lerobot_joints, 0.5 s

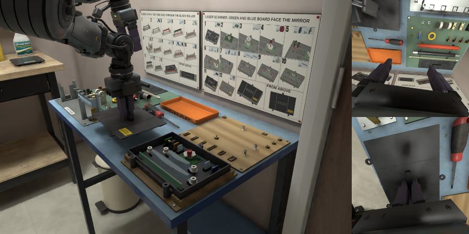R joints -18 0 -50 89 47 -71 96, 190 0 61, 0 0 -100, 100 -5 0, 13. L joints -22 -1 -4 125 -34 -93 31, 324 170 235, 19 -2 -98, 12 99 0, 94. Torso joints 728. Base. Camera -147 -679 385, 56 72 -41, 78 -62 -3
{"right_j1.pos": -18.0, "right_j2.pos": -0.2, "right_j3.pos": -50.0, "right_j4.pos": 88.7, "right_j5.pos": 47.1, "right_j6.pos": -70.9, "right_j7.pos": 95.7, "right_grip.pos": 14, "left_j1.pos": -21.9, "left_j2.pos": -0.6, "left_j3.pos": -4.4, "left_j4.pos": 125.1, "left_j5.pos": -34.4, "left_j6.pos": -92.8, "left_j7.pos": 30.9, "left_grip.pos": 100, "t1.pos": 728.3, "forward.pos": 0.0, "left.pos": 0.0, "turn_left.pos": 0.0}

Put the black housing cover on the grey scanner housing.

{"right_j1.pos": -27.2, "right_j2.pos": 6.5, "right_j3.pos": -36.1, "right_j4.pos": 101.4, "right_j5.pos": 37.5, "right_j6.pos": -72.0, "right_j7.pos": 90.9, "right_grip.pos": 0, "left_j1.pos": -21.9, "left_j2.pos": -0.4, "left_j3.pos": -4.5, "left_j4.pos": 125.0, "left_j5.pos": -34.4, "left_j6.pos": -92.7, "left_j7.pos": 31.1, "left_grip.pos": 100, "t1.pos": 729.1, "forward.pos": 0.0, "left.pos": 0.0, "turn_left.pos": 0.0}
